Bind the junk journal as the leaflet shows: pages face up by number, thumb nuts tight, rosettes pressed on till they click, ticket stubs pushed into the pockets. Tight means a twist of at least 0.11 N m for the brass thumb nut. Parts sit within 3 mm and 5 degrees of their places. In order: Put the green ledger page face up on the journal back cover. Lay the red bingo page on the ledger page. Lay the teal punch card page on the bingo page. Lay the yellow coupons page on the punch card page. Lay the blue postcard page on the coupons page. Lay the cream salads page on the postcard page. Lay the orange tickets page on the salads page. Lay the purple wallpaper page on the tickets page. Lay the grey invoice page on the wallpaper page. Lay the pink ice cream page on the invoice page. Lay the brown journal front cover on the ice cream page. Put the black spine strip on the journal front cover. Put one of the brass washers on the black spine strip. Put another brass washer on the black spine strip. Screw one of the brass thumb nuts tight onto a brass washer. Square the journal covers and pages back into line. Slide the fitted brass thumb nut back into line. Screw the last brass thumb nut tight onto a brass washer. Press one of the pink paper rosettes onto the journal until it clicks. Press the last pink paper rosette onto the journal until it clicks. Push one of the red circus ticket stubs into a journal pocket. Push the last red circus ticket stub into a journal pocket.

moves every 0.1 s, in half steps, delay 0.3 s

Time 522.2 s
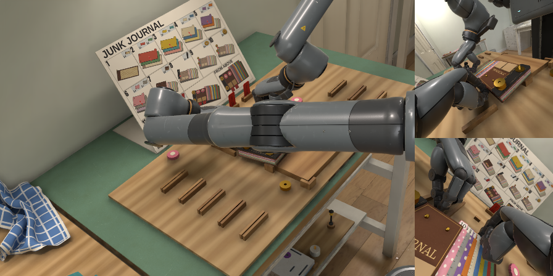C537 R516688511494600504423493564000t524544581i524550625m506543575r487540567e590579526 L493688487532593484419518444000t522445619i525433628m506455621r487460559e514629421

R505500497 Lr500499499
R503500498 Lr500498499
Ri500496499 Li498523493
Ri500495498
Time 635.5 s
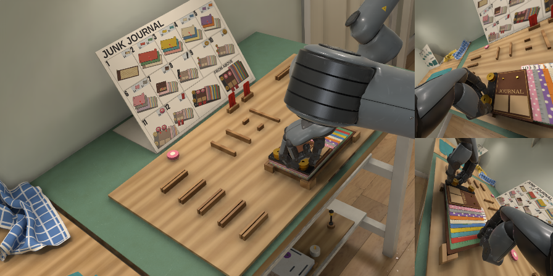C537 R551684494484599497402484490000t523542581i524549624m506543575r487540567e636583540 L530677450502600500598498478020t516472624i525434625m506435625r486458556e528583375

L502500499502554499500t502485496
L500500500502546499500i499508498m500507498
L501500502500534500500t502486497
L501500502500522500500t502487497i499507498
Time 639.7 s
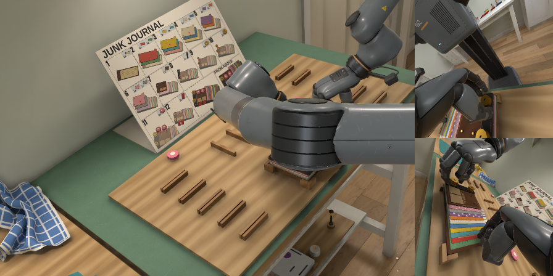C537 R551684494484599497402484490000t523542581i524549625m506543575r487540567e636583540 L530677452498600499400498505037t517480623i526426624m506426625r487459567e521603376

L502500499503394501500
L503500501503398501500
L501498502503416501500
L501498502503440501500e525476469
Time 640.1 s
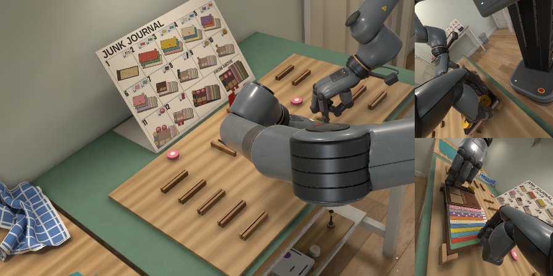C537 R551684494484599497402484490000t523542581i524549624m506543575r487540567e636583540 L529678452499600497434497425037t517480623i526426624m506426625r487459567e527600357

L501498502503468501500
hold
hold
Lt500497500i500502500m500503500
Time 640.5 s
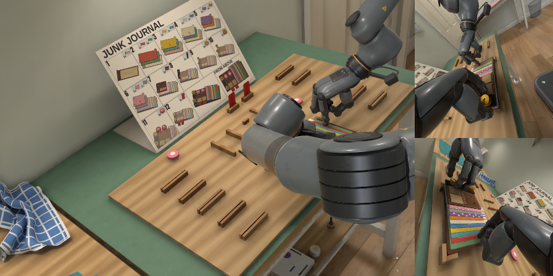C537 R551684494484599497402484490000t523542581i524549625m506543575r487540567e636583540 L529677452500600498467498406037t517480623i526426624m506426625r487459567e532596350

Lt500492500i499508500m500509500
Lt500498500i500503500m500502500
Lt501494499i500502500m500502499r500500499
Lt500499500i500502500m500503500r500501500
Lt500497500i500504500m500505500
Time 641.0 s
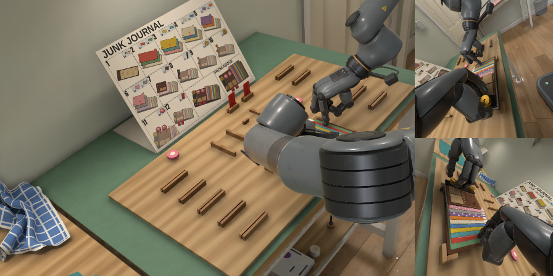C537 R551684494484599497402484490000t523542581i524549625m506543575r487540567e636583540 L529677452500600498467498406028t517476623i526431625m506432625r487459567e532596350

Lt500498500i500504500
Lt500497500i500504500m500503500
Lt500496500
hold
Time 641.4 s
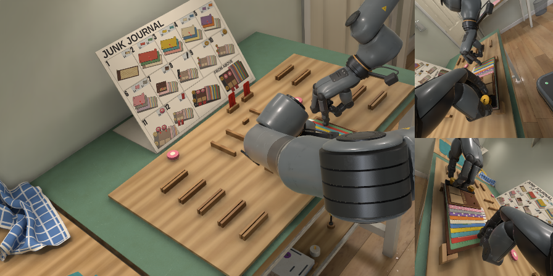C537 R551684494484599497402484490000t523542581i524549625m506543575r487540567e636583540 L529677452500600498467498406023t517474623i525434625m506435625r487460567e532596350

Lt501492498i500503499m500505498r500500499
L500502500t500497500i500501500m500502500
Lt500494499i500502500m500504499
Lt501486497i500506499m500507498r500499498
Lt500496500i500501500m500502499r500500501
Lt500492498i500503499m500504498r500500501
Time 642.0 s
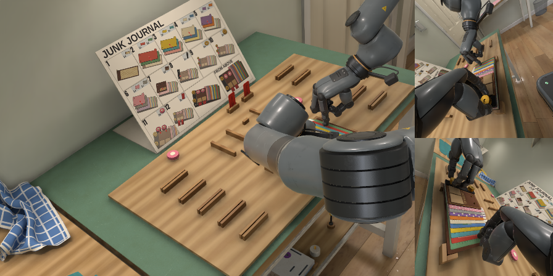C537 R551684494484599497402484490000t523542581i524549625m506543575r487540567e636583540 L529677452500600498467498406020t517473624i525437625m506435625r487460565e532596350

Lt501486496i500506498m500508497r500500498
Lt501483496i499508498m500509497
Lt501484496i499507498
Lt501483496r500500497
Lt500495499i500501500m500502499r500500503
Ri500500499 Lt501491498i500503499m500505498r500500502
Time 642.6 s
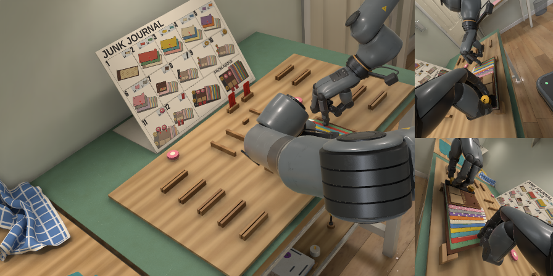C537 R551684494484599497402484490000t523542581i524549625m506543575r487540567e636583540 L529677452500600498467498406020t517473624i525437625m506435625r487460563e532596350

Lt501487497i500505499m500506498r500499499
Lt501488497i500505499r500500497
L500500500500508500500t501489497r500500497
L500500500498516501500i500504499r500500497
L500502500498528501500t500490498m500505498
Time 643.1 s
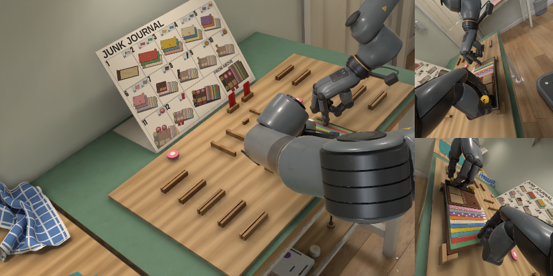C537 R551684494484599497402484490000t523542581i524549624m506543575r487540567e636583540 L529677452500600498467498406020t517473624i525437625m506435625r487459563e532596350

L498502501500538500500r500500497
L498502501500548500500r500499498
L497502499500556500500r500499498
L497502499500560500500t500491498i500503499
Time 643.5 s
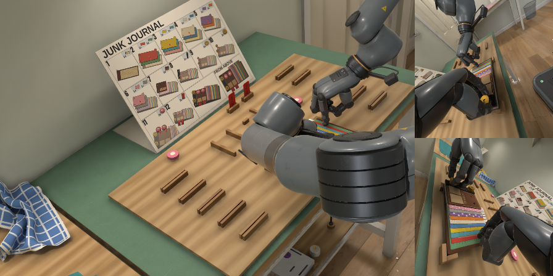C537 R551684494484599497402484490000t523542581i524549624m506543575r487540567e636583540 L529677452499600497452497412020t517473624i525437625m506435625r487459560e530598352

L498502501500560500500
L498502501500560500500
L498500501500560500500
L498500501500562500500t500490498i500504499e484502555
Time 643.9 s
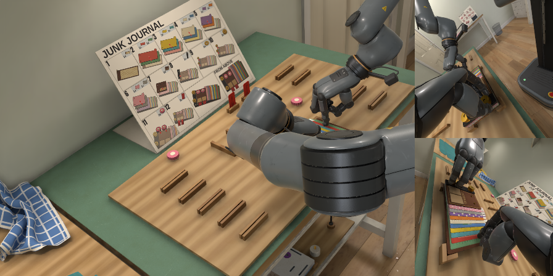C537 R551684494484599497402484490000t523542581i524549624m506543575r487540567e636583540 L530677452498600498421497439020t517472624i525437625m506435625r487458558e526601360

L498500501498562501500r500499500
L499500503498560501500
L499500503500560500500r500499499
L499502503500562500500t500491498
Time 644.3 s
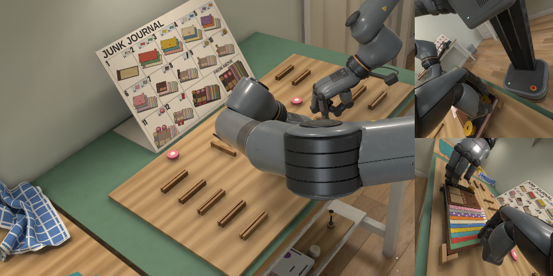C537 R551684494484599498402484490000t523542581i524549624m506543575r487540567e636583540 L530677452498600500402498480020t518472624i525437625m506435625r487458558e522602371

L499500503498562501500i500503499
L501500502498560501500r500501501
L501500502500560500500t499492498
L501500502500562500500t499491498e503490544
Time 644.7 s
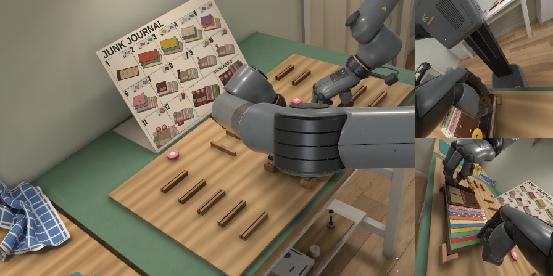C537 R551684494484599498402484490000t523542581i524549624m506543575r487540567e636583540 L530677452498600501403498525020t518472624i525437625m506435625r486457557e521603382

L499500503498560501500
L499500503498552501500t500490497i500504499
L501500502500544500500
Ri500499499 L501500502501534502500t500489497r500499499
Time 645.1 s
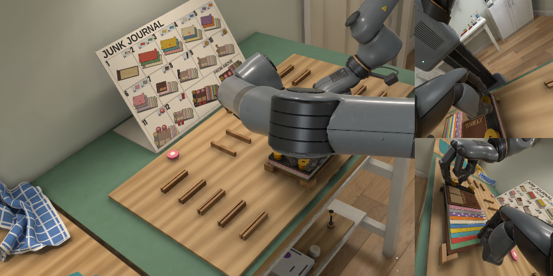C537 R551684494484599498402484490000t523542581i524549624m506543575r487540567e636583540 L531677452498600501424498565020t518473624i525437625m506435625r487458558e521602391

Ri500501500 L501500502501524502500t500487497i500505499m500506498
L501500502500512500500t500484496i499506498m500507498
hold
hold
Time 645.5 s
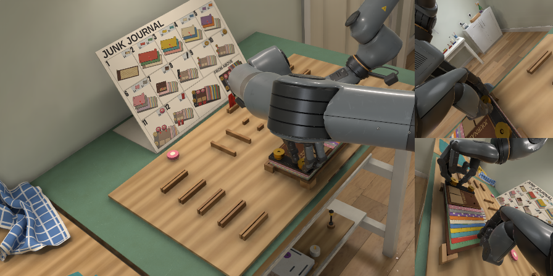C537 R551684494484599497402484490000t523542581i524549624m506543575r487540567e636583540 L531677452498600502447497585020t518472624i525437625m506436625r486457557e522601394

L501500502500514500500t500486496
L501500502500528500500
L501500502501544502500
L501500502501556502500
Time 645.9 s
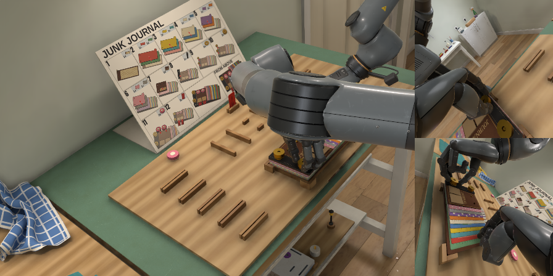C537 R551684494484599497402484490000t523542581i524549624m506543575r487540567e636583540 L531677452499600502450498586019t518472624i525437625m506435625r486457557e522601395

L501500502498562501500
L501500502498560501500e509478516
L503500501500550500500
L503500501500536500500
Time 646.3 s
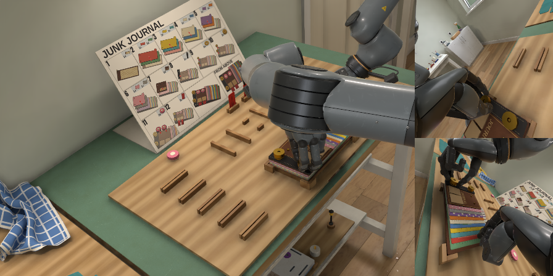C537 R551684494484599497402484490000t523542581i524549624m506543575r487540567e636583540 L531677451499600503482497598019t518472624i525437624m506435625r486457557e523598398

L503500501500520500500
hold
hold
L502500499500512500500
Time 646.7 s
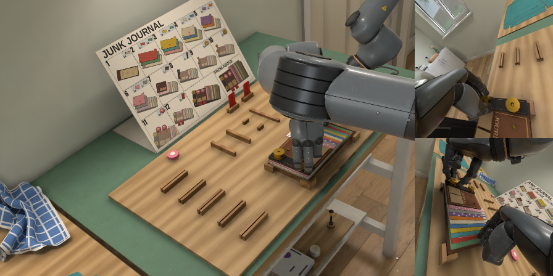C537 R551684494484599497402484490000t523542581i524549624m506543575r487540567e636583540 L531677451500600502515498599019t519472624i525437624m506435625r486457557e524596399

L503500501500528500500
L503500501500544500500
L503500501500556500500
L503500501500562500500t499485496
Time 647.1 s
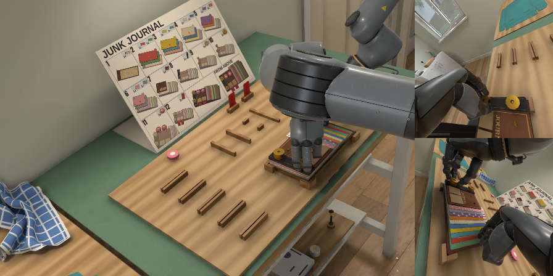C537 R551684494484599497402484490000t523542581i524549624m506543575r487540567e636583540 L531677451500600502522498597019t518472624i525437624m506435625r486457557e524595399

L502500499500560500500
L502500499500548500500
L502500499500536500500
L502500499500520500500t500486496
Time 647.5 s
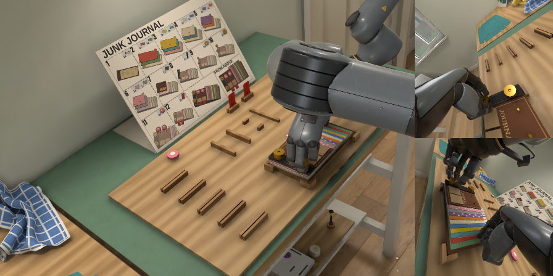C537 R551684494484599497402484490000t523542581i524549624m506543575r487540567e636583540 L530677451501600502560498580019t518472624i525437624m506435625r486457557e525591397

hold
hold
L502500499500514500500e504488495
L502500499500528500500
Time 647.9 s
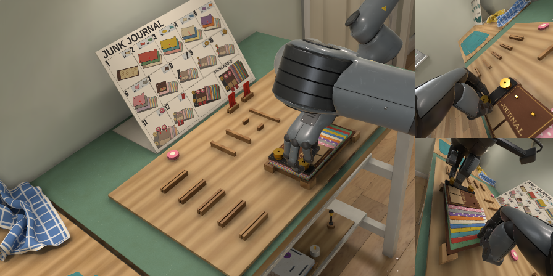C537 R551684494484599497402484490000t523542581i524549624m506543575r487540567e636583540 L530677451501600502576498566019t518472624i525437624m506435625r486457557e525590395

L502500499500544500500
L502500499502556499500t499485496
L502500499502562499500m500508497
L502500499500560500500i499507498
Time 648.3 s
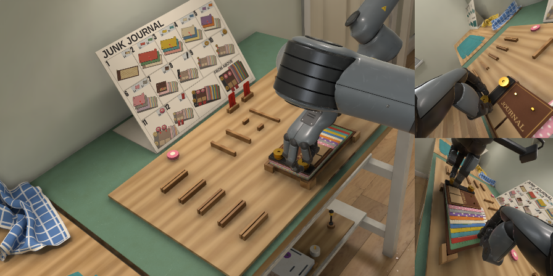C537 R551684494484599497402484490000t523542581i524549625m506543575r487540567e636583540 L530677451502600501584498554019t519471624i525437624m506435625r486457557e526587393

L502500499500550500500
L502500499500536500500
L502500499500520500500
hold
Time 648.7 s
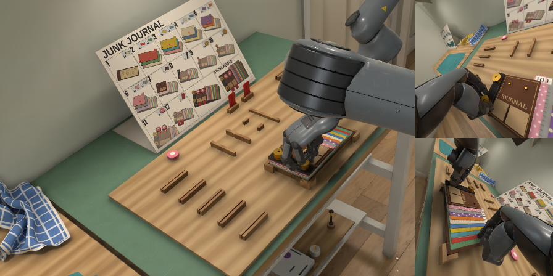C537 R551684494484599497402484490000t523542581i524549624m506543575r487540567e636583540 L530677451502600501599498514019t521471624i525436625m506436625r486457557e526585384

hold
L499500498500510500500
L501500497500522500500
L502500499500534500500e506492469
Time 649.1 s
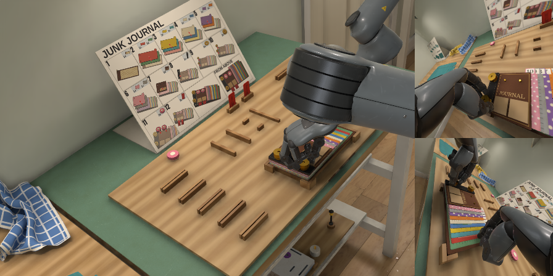C537 R551684494484599497402484490000t523542581i524549624m506543575r487540567e636583540 L530677451502600500600498502019t522471624i525436625m506436625r486457557e527585382

L500500500500540500500m500507497
L500500500502536499500
L501500502502528499500
L501500502500518500500
